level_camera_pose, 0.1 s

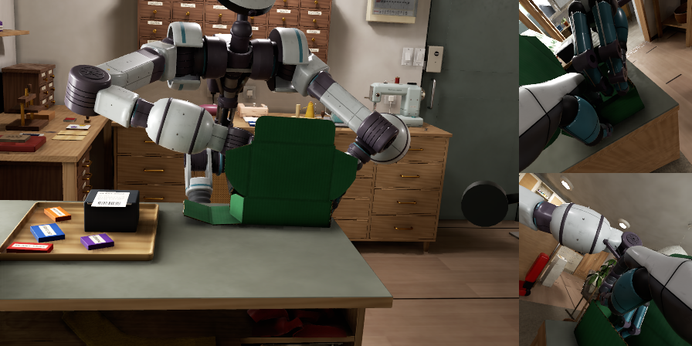R 185 407 1589, 66 70 -26, 66 -71 -26, 0, tips 23 55 150, 30 71 155, 6 70 154. L 200 474 1521, -1 100 0, 100 1 9, 4, tips 21 -47 152, 30 -71 153, 6 -71 153. Base. Camera 1361, 1 24 97, 100 -6 0
R546602647566570474566429474000t500500500i500500500m500500500 L550619630499600500600501509004t500500500i500500500m500500500 B500500500

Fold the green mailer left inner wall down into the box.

R546606647566571474566429474009t498485504i500499500 L550620630499600500600500510000t500484494i500509497m500508497
